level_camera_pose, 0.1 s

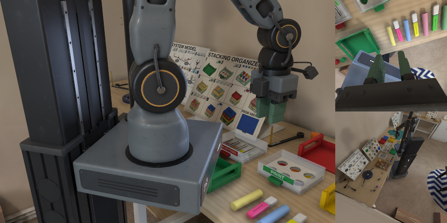R 238 278 667, 0 100 0, 45 0 -89, 30. Base. Camera 1285, -1 37 93, 100 2 0
R559569417500600500545500411030 B500500500

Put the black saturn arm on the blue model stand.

R562571421 B500500499
